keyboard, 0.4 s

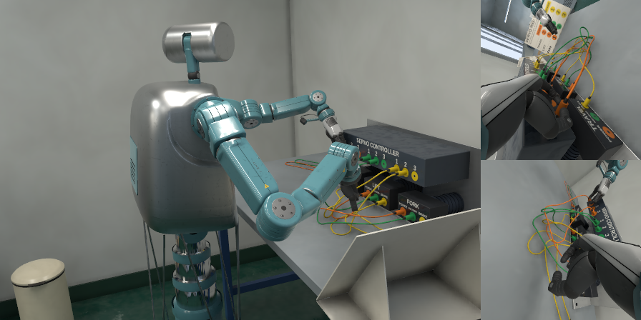R 304 542 1345, 25 97 -4, 17 0 99, 12, tips 17 28 106, 17 66 108, 6 43 74. L 357 489 1810, 32 94 7, -22 0 98, 3, tips 20 -33 106, 18 -58 108, 7 -45 63. Base. Camera 653, -2 26 96, 100 7 0

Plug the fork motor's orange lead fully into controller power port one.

R> x1 L> a2 f1 s1 x3 thumb 0 7 4 index -2 -7 5
